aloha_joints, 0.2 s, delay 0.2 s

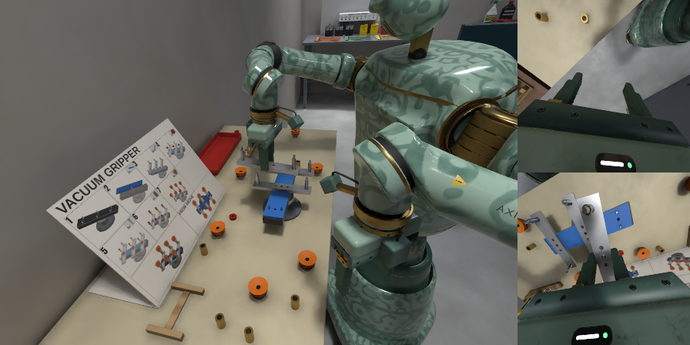R joints 114 13 -92 97 -113 111 -100, 446 -7 189, 1 -2 -100, 54 84 -1, 27. L joints 117 82 -92 129 144 -124 13, 361 356 182, 0 -1 -100, -98 -22 0, 74. Torso joints 286. Base. Camera 545 597 566, -10 -83 -55, -98 17 -7
[2.035, 1.432, -1.610, 2.244, 2.520, -2.159, 0.227, 0.68, 1.986, 0.235, -1.603, 1.686, -1.964, 1.930, -1.749, 0.25, 0.286, 0.000, 0.000, 0.000]

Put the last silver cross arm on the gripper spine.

[2.036, 1.433, -1.609, 2.245, 2.521, -2.160, 0.227, 0.68, 1.872, 0.215, -1.657, 1.790, -2.028, 1.810, -1.709, 0.00, 0.286, 0.000, 0.000, 0.000]
